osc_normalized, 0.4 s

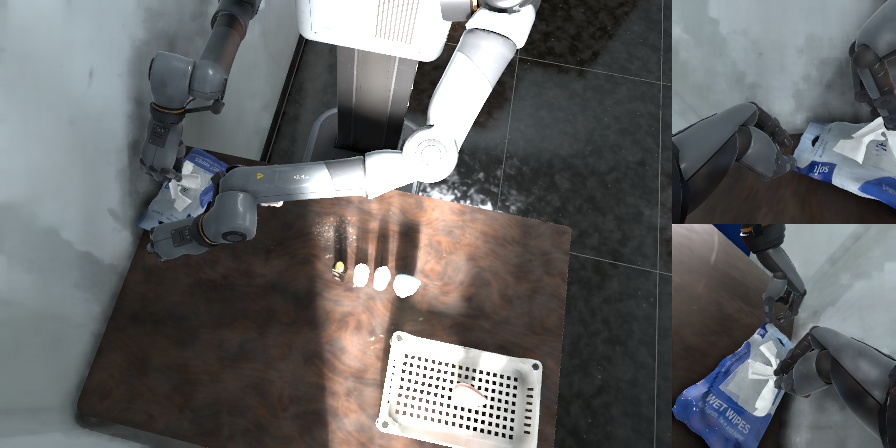R 402 -344 70, 7 -7 -100, 99 -14 7, 0, tips 15 38 124, 24 51 125, 6 50 126, -13 48 121. L 541 -307 58, -6 -33 -94, -51 82 -25, 13, tips 19 -31 124, 25 -61 125, 6 -61 124, -13 -40 66. Camera 762 93 1019, -33 -8 -94, -23 97 0

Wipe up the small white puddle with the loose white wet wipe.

[0.172, -0.026, 0.024, -0.032, 0.030, 0.004, 1.00, 0.000, 0.000, 0.000, 0.000, 0.000, 0.000, 0.000, 0.000, 0.000, 0.000, 0.000, 0.000, 0.023, 0.024, 0.073, 0.000, 0.000, 0.000, 0.73, -0.004, -0.009, -0.005, 0.000, 0.000, 0.000, 0.000, 0.000, 0.000, 0.000, 0.000, 0.000]
